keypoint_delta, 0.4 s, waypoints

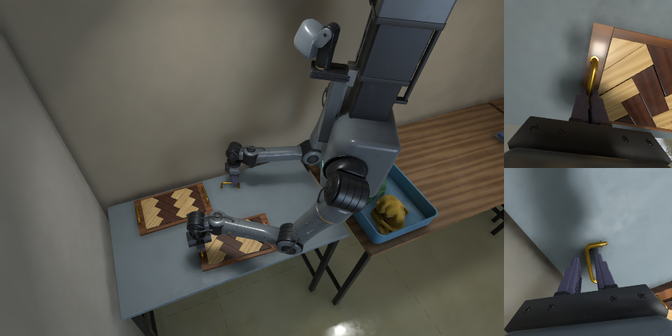R -45 1268 1036, 0 100 0, 3 0 -100, 28. L -175 1253 638, -1 100 0, 95 1 30, 9. Camera 1305, 3 75 66, 100 -4 0

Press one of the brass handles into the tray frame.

R501500500 L501507499492499498508499503
